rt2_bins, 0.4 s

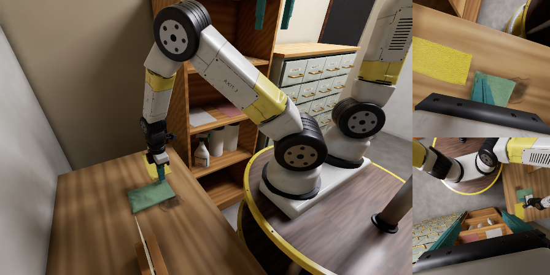R 355 30 1358, 0 0 -100, 0 100 0, 110. L 457 443 790, 0 0 -100, -100 -6 0, 0. Camera -147 581 1363, 73 -44 -53, -51 -86 1

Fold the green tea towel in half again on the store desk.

0 128 128 128 128 128 128 0 73 163 156 128 128 120 181
